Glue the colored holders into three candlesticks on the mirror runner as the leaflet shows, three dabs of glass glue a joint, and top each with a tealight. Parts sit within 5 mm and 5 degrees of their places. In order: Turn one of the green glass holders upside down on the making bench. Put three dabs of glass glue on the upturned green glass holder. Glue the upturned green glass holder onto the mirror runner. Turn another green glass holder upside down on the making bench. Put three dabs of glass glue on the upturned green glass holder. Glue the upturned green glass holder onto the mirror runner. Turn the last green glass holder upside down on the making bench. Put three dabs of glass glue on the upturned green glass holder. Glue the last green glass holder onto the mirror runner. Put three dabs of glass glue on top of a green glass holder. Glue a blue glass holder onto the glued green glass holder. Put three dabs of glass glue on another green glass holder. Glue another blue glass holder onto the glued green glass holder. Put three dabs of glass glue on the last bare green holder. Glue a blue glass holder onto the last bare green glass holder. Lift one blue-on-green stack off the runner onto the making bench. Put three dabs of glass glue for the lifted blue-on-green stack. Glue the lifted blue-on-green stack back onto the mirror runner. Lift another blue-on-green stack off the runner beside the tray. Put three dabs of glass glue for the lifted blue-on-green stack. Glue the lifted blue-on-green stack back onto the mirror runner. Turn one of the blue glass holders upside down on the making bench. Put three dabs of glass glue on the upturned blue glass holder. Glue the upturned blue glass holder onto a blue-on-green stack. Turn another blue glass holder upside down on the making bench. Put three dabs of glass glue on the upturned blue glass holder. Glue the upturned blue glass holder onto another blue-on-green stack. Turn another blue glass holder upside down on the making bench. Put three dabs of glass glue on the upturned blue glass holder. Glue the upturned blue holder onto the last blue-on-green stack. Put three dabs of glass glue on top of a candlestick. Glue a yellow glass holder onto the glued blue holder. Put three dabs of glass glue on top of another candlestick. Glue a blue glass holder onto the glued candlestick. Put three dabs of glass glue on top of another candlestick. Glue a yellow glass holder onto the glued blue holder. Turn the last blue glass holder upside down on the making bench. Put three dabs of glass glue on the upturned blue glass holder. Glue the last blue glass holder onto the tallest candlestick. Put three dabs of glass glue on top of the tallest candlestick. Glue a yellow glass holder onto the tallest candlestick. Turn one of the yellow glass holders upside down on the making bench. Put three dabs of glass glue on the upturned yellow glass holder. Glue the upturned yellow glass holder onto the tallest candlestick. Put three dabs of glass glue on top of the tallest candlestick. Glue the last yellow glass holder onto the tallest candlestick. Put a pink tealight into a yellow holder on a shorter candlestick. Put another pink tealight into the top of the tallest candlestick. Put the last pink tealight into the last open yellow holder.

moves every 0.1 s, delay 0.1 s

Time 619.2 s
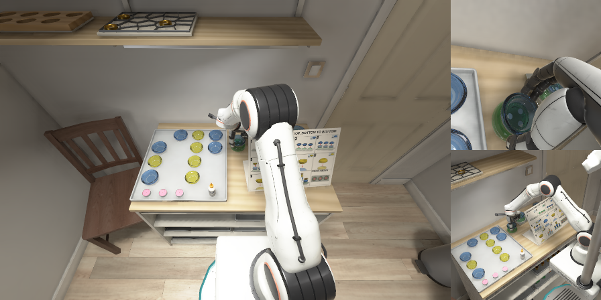C549 R520690435500600500564500577081t522513677i534617678m509614678r486557594l469556584e523557331 E500550

Rt501518499i499491500m500494499r500500496l501501496
Rt501518499m500492499r500500496
Rt501518498i500490499m500491498r500500496l501501496
R501498499r500500496l501501497
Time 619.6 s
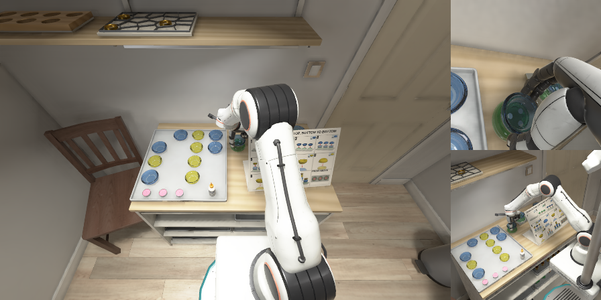C549 R520690435500600500564500577078t521515677i534616678m509614678r486557589l470557580e523557331 E500550

R501497499r500501496l500501497
R501495500t501519499m500491499r500501496l500500497
R501492500r500501496l500501497
R501487500
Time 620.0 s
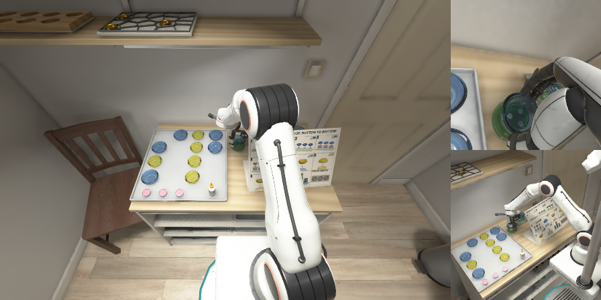C549 R520689435500600500564500577078t521515677i534615678m509614678r486558584l470558576e523557331 E500550

R501483499r499501497l500501497
R501479499
R501478498r500502498l500501498
R501478499
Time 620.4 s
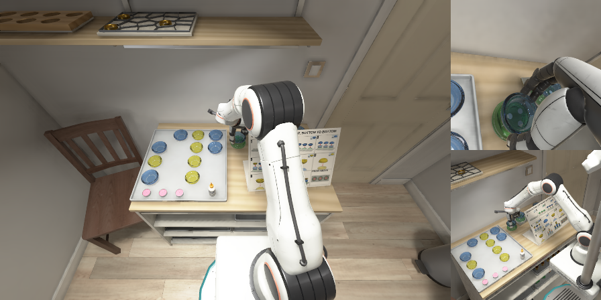C549 R520682435500600500564500577078t521515677i534615678m509614678r486559581l469559573e524554328 E500550

R501479499r500502498
R505479501
R512481503
R522483507
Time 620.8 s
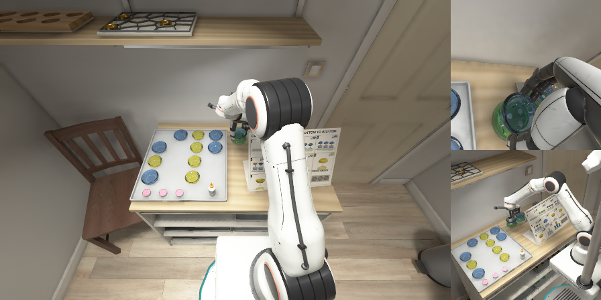C549 R522674435500600500564500577078t521515677i534615678m509614678r486561579l469560572e525550325 E500550

R533486511
R540489514
R542491514
R542492512
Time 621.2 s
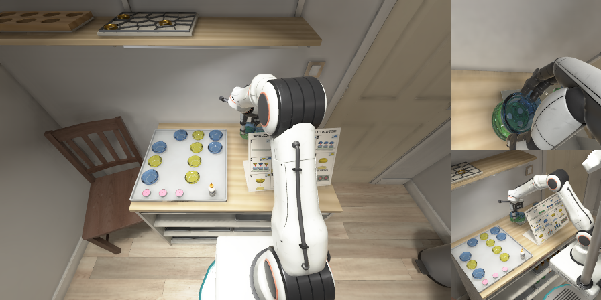C549 R536669440500600500564500577078t521515677i534615678m509614678r486561579l469560572e530549325 E500550

R543492511501500500500
R544494509
R544495508
R545497507
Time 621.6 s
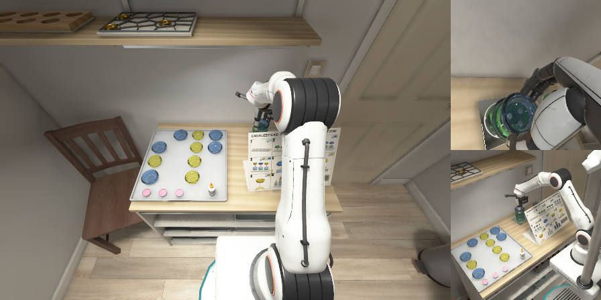C549 R555667445499600499564501577078t521515677i534615678m509614678r486561579l469560572e538550327 E500550

R545499508
R543504505
R541506504
R532510501
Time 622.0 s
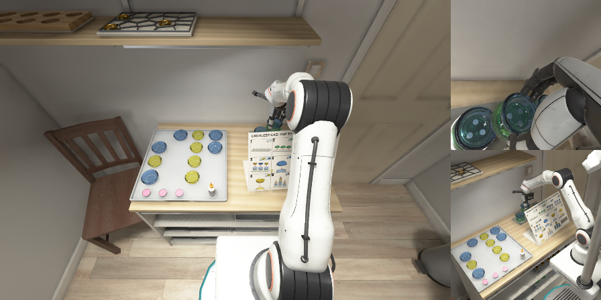C549 R574668448499600499564501577078t521515677i534615678m509614678r486561579l469560572e546553330 E500550

R523514500
R512517499
R506519500
R502518500
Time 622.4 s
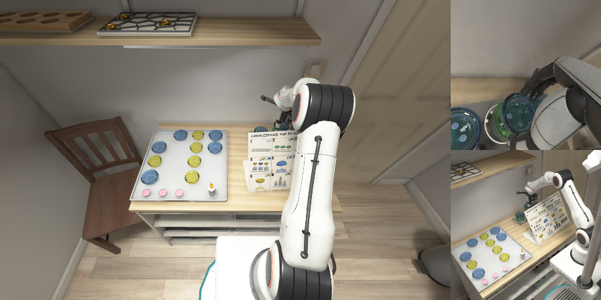C549 R582676449499600500564501577078t521515677i534615678m509614678r486561579l469560572e550557333 E500550

R501515500
R500511500
R500509499
R500506499
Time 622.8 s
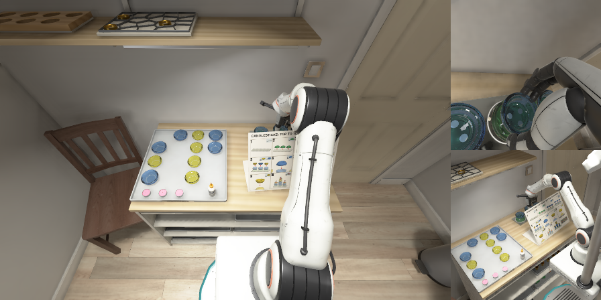C549 R583683449500600500564500577078t521515677i534615678m509614678r486561579l469560572e551561336 E500550

R500503499
R500501499
hold
hold
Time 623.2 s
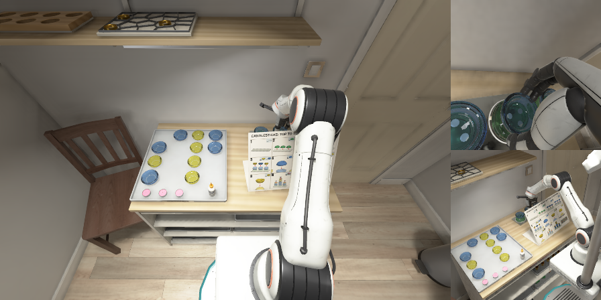C549 R583685449500600500564500577078t521515677i534615678m509614678r486561579l469560572e551562337 E500550

hold
hold
hold
R499498499
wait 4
R500498500
R501499500
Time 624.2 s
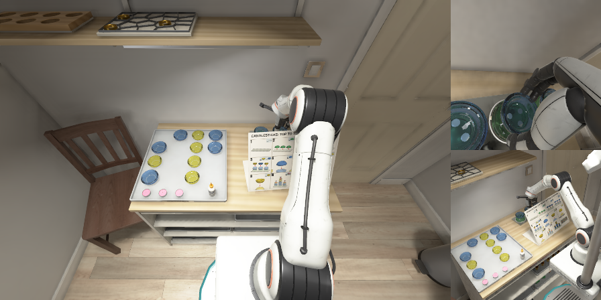C549 R583685449500600500564500577078t521515677i534615678m509614678r486561579l469560572e551562337 E500550

R501500500
R501501499
R500500499
R499500499
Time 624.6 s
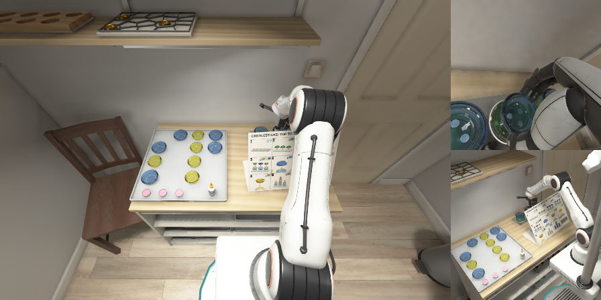C549 R583686450500600500564500577078t521515677i534615678m509614678r486561579l469560572e551562337 E500550

R499500499
R500500499
R500500499
hold
R500500499
hold
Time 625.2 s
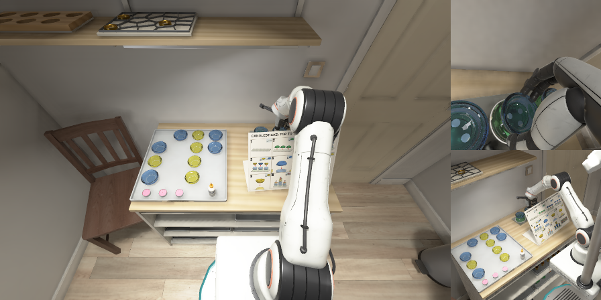C549 R583687450500600500564500577078t521515677i534615678m509614678r486561579l469560572e551563338 E500550

R500498499
hold
hold
Rt502519498i498490499
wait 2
R500498499500502500500
R501499498501504500500
R501499498501505500500
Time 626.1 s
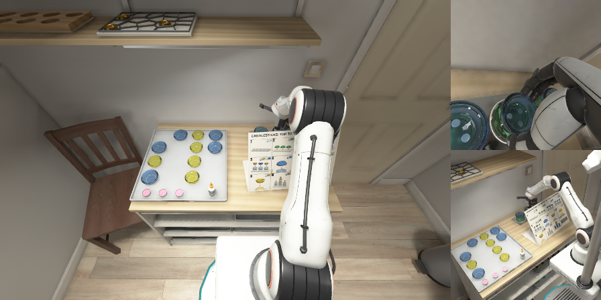C549 R583687450500600500565500576078t522515677i534615678m509614678r486561579l469560572e551563338 E500550

R501499498500506500500
R500500499500507500500
R500500499500507500500
R501500499500505500500
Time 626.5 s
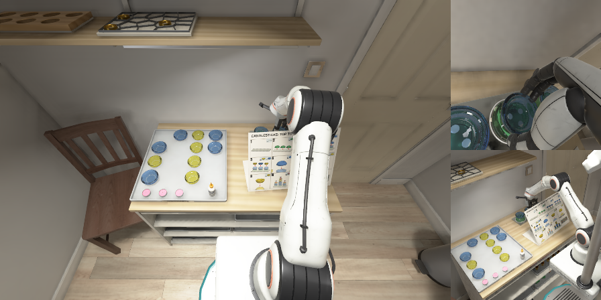C549 R583687450500600501571500570078t520515676i534615678m509614678r486561579l469560572e550563338 E500550

R501500499500504500500
hold
hold
R500500499
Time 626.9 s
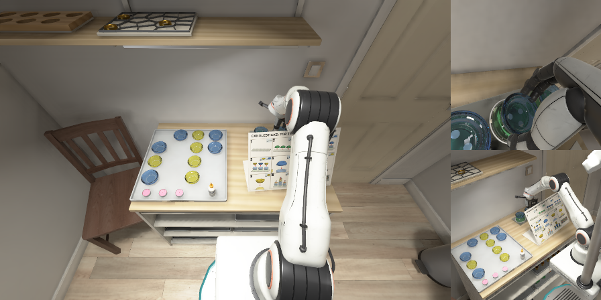C549 R583687450499600501575500566078t520515676i534615678m509614678r486561579l469560572e550564339 E500550

hold
R500500499
hold
hold
Rt504519499i499491500
hold
hold
R500498499
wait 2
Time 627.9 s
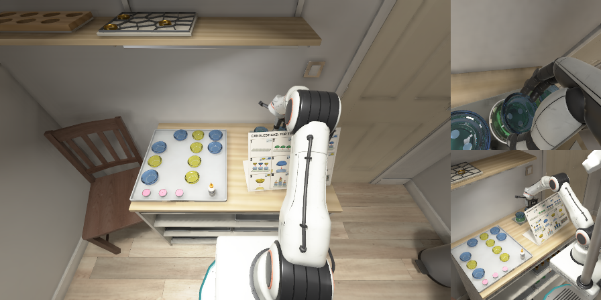C549 R583687449499600500575500566078t522515677i534615678m509614678r486561579l469560572e550564339 E500550

hold
R500498499500500500500
hold
hold
hold
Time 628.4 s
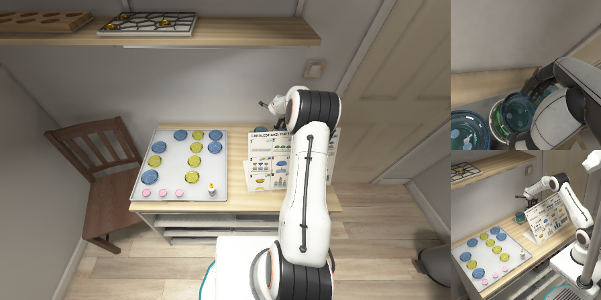C549 R583687449499600500575500566078t523515677i534616678m509614678r486561579l469560572e550564339 E500550

R500499499t501513499i499493500m500494499
Rt500504500i500498500m500498500
Rt500499500i500501500m500501500
Rt500499500i500501500m500501500
Rt500498500i500502500m500502500
Rt500498500i500502500m500502500
Rt500494500i500506500m500508500r500499502l500499502
Rt499495500i500507500m500509500r500498506l500498505
Rr500498505l501496506
Rr500498509l501498507
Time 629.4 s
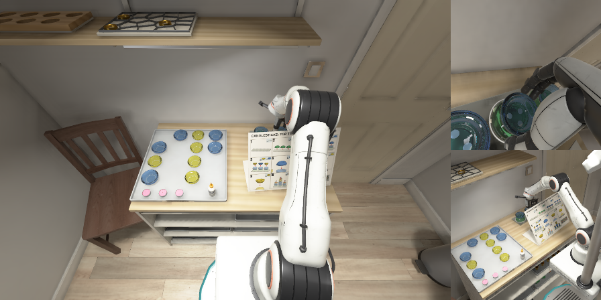C549 R583687449499600500575500566093t523508677i534623678m509622678r486559582l469559574e550564339 E500550

Rt499500500l500500505
Rr500499506l500500504
hold
Rr500500503l501500502
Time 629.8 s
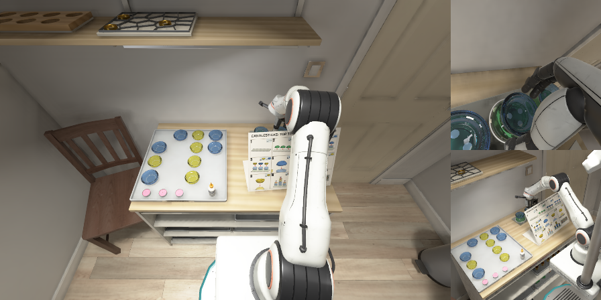C549 R583687449499600500575500566096t521507677i534625678m509625678r486557591l469557582e550564339 E500550

Rl501500502
hold
Rl500499501
hold
R500498499
R500497499501501500500
R499492499
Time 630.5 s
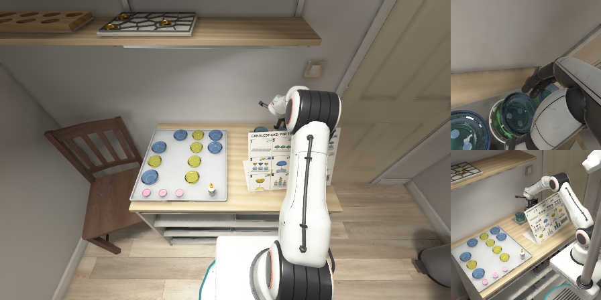C549 R583686449499600500575500566096t521508677i534625678m509625678r486557594l470555585e550564339 E500550

R499487499
R500484499500498499500
R500485498499497499500
R500487497499495500500
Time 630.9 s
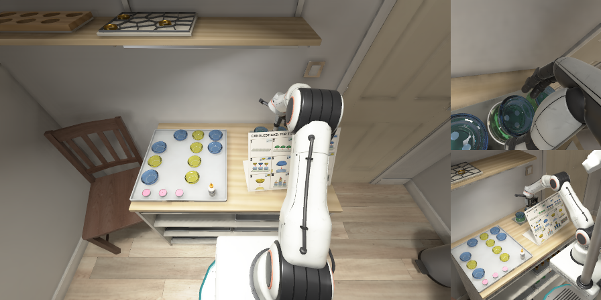C549 R583682449500600501575499567096t521508677i534625678m509625678r486557594l470555585e549562337 E500550

R500489496500493500500
R501490494500492500500
R501491494500491500500
R500492496500492500500
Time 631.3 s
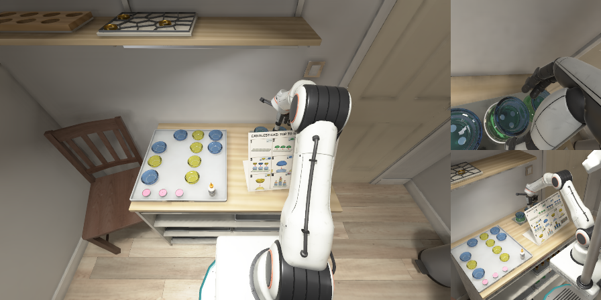C549 R583677448501600501568499574096t521508677i534625678m509625678r486557594l470555585e550558334 E500550

R500494496500494500500
R500496497500496501500
R500497498500498501500
hold
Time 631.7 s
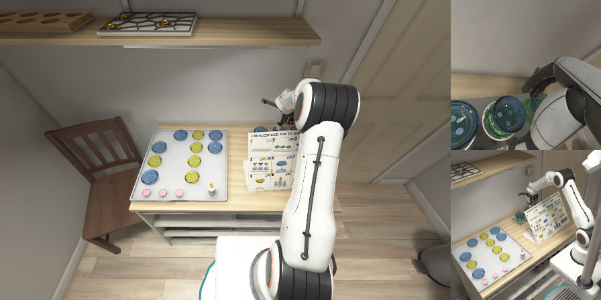C549 R583675447501600501560499580096t521508677i534625678m509625678r486557594l470555585e551555331 E500550

hold
R499499499
R496499499
R492500499
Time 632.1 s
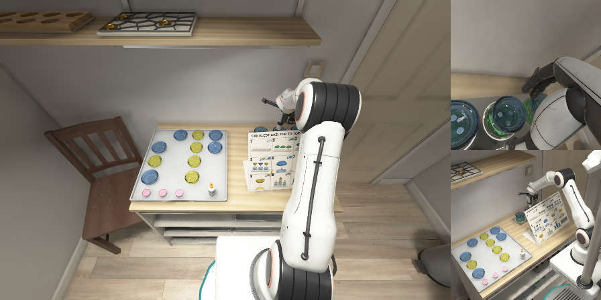C549 R583675447500600500560500580096t521508677i534625678m509625678r486557594l470555585e551555331 E500550

R485500500
R477499500
R470498501500501500500
R468498501
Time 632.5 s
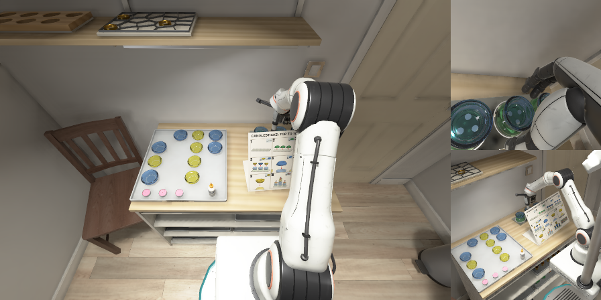C549 R575675447500600501560499580096t521508677i534625678m509625678r486557594l470555585e548555331 E500550

R467499502
R467500501
R471502501500501500500
R475505500
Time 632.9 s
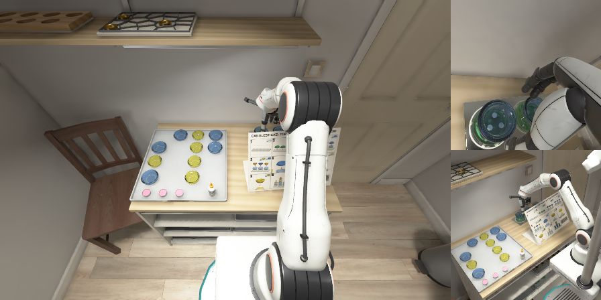C549 R561675448500600501561499579096t521508677i534625678m509625678r486557594l470555585e542555331 E500550

R483507500
R491508499
R497506499
R500503498
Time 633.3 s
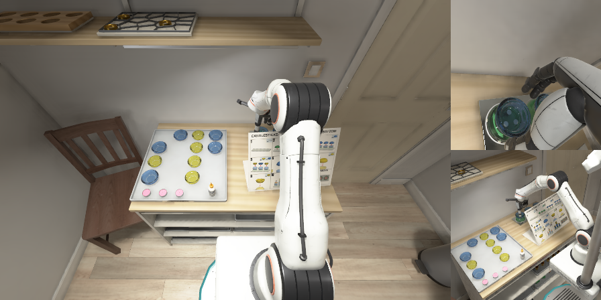C549 R555678448501600500562499579096t521508677i534625678m509625678r486557594l470555585e539556333 E500550

hold
R501500499
hold
hold
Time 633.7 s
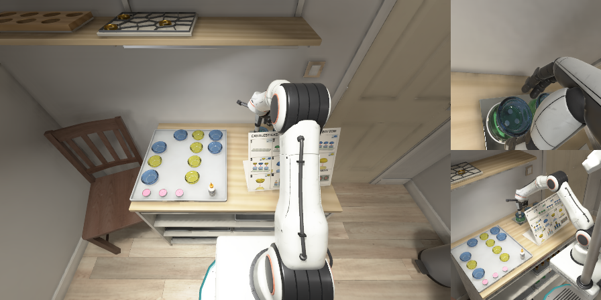C549 R555679448500600501561499579096t521508677i534625678m509625678r486557594l470555585e539556333 E500550

R501501499
R501504499
R501508500499500501500
R501510501
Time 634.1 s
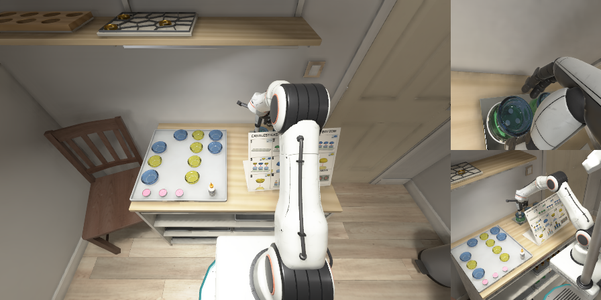C549 R555680448500600500561500579096t521508677i534625678m509625678r486557594l470555585e539557334 E500550

R501509501
R501507500
R501505499
R500505499
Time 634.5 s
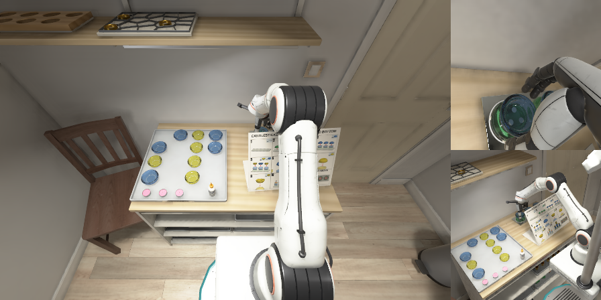C549 R555685449499600499561501579096t521508677i534625678m509625678r486557594l470555585e539559336 E500550

R500503499
R500501499
hold
hold
Rt500504500i500496500m500495500
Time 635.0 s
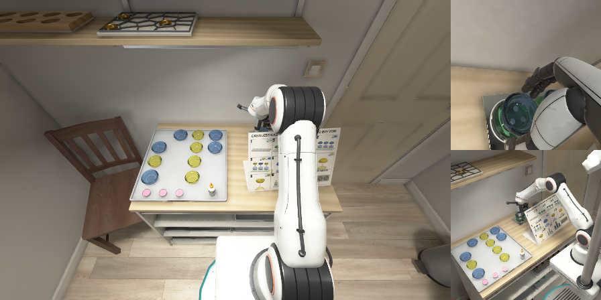C549 R555686449499600500561501579096t521508677i534625678m509625678r486557594l470555585e539560337 E500550

hold
Rt500504500i500496500m500495500
Rt500504500i500496500m500495500
Rt500504500i500496500m500495500
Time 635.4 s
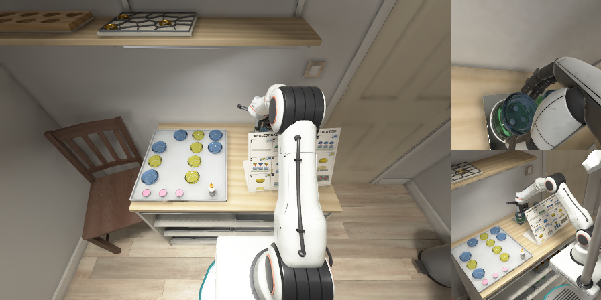C549 R555686449499600500561501579087t522512677i534621678m509619678r486557594l470555585e539560337 E500550

Rt500504500i500495500m500495500
Rt500504500i500501500m501500500
Ri499498500m500498499
Rt500514499i499493499m500492498r500500497l501501497
Rt501524497i499487499m500487497r500500496l501501496
Rt501527497i499486499m500485497r500500496
Rt502528496i499484499m500484497r500500496l501501496
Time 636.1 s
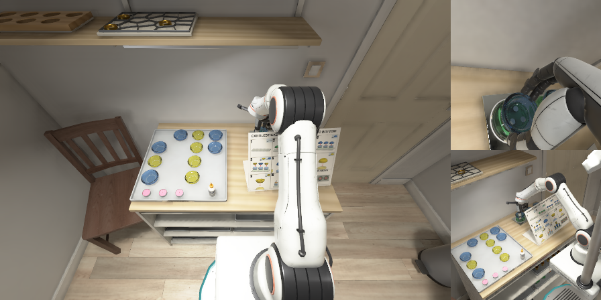C549 R555686449499600499561501579079t521517677i534617678m509616678r486557591l470556582e539560337 E500550

Rr500500496
Rr500500496l500501497
Rt501528496r499501496l500500497
hold
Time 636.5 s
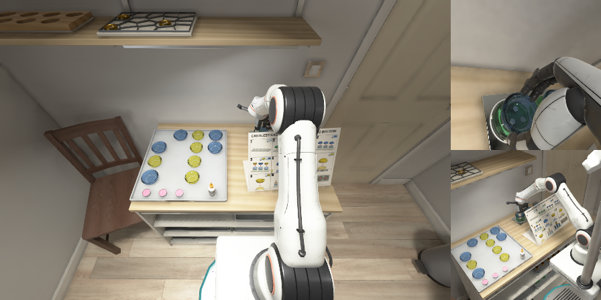C549 R555686449499600500562501579078t522517677i534617678m509615678r486557587l470557578e539560337 E500550

Rr500501496l500501497
hold
Rr500501497l500501497
R500499499500501500500
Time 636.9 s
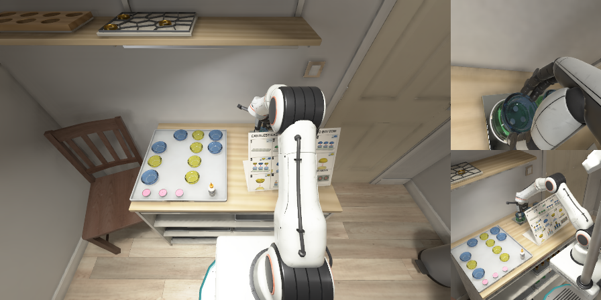C549 R555686449499600500562501579078t522517677i534617678m509615678r486558582l470558574e539560337 E500550

Rr499502498l500501499
R500499499500502500500
R501499499500502500500
R501499499500502500500
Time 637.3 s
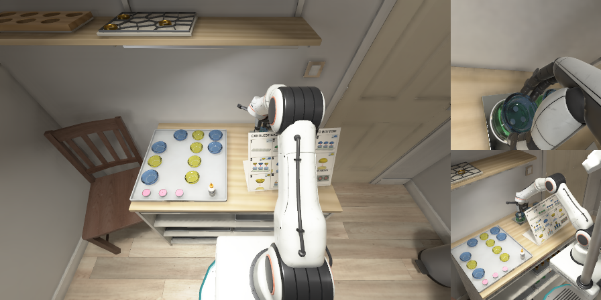C549 R555686449499600500563501578078t520517677i534616678m509615678r486560580l469559572e539561337 E500550

R501499499500503500500
R501499499500503500500t504529496r500501499
R501499499500503500500
R501499499500503500500
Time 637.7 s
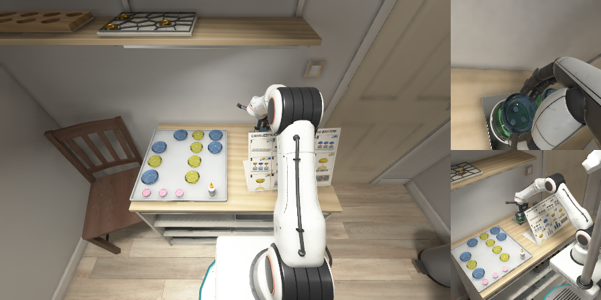C549 R555686449499600500565501576078t519517676i535616678m509615678r486560580l469560572e539561337 E500550

R501499499500503500500t507529496
R501499499500503500500
hold
R501499499500502500500
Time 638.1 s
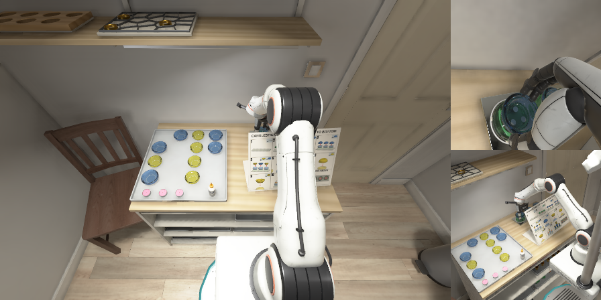C549 R555686449499600500567501574077t520516677i535616678m509615678r486561579l469560572e538561337 E500550

R500499499500502500500
hold
hold
R500499499500501500500
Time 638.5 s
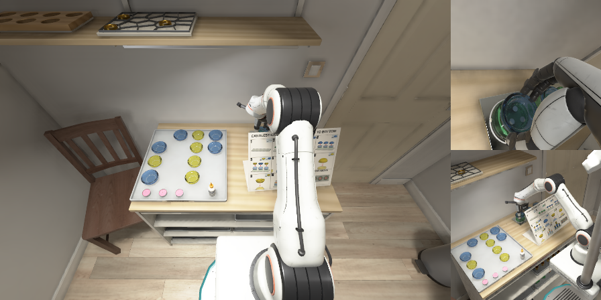C549 R555686449499600500569501572077t523516677i534616678m509614678r486561579l469560572e538562338 E500550

R500499499500502500500
R500499499500502500500
hold
hold
